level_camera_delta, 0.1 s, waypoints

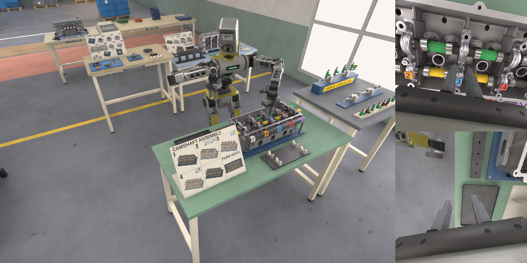R 88 778 1355, 0 100 0, 67 0 -74, 40. L 459 851 1251, 0 100 0, 92 0 39, 18. Base. Camera 1042, -2 62 78, 100 3 0

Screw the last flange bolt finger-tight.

R500500500500501500500 L500500500500417500500 B500500500
